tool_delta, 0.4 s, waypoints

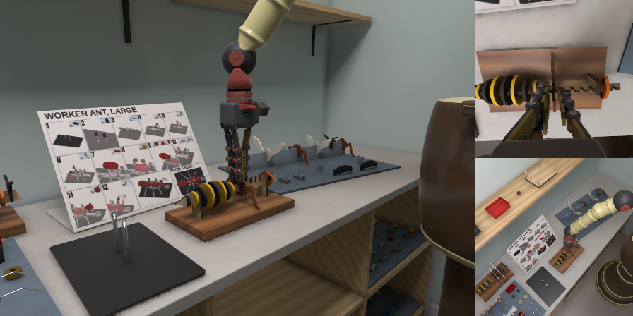R 6 232 841, 0 100 0, 74 0 68, 14. Base. Camera 338, 0 23 97, 100 0 0

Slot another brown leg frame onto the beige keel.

R500500470500500502500 B500500500
